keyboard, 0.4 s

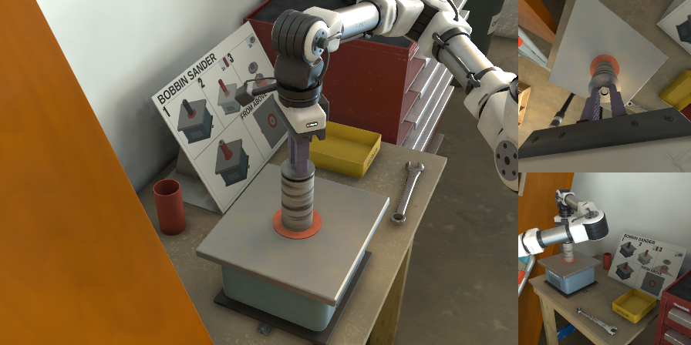R 49 590 795, 1 100 0, -29 0 96, 18. Base. Camera 877, -2 61 79, 100 3 0

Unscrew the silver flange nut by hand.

> z15
